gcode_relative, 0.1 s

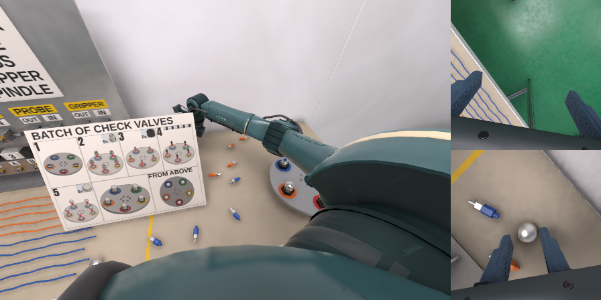R 632 -224 37, 25 19 -95, 61 -79 0, 36. L 237 424 265, 0 0 -100, -42 91 0, 110. Base. Head -34 45. Camera 97 -46 532, 59 -40 -70, -56 -83 0

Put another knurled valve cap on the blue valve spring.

T1 G91 G1 X1.3 Y0.5 Z-2.4
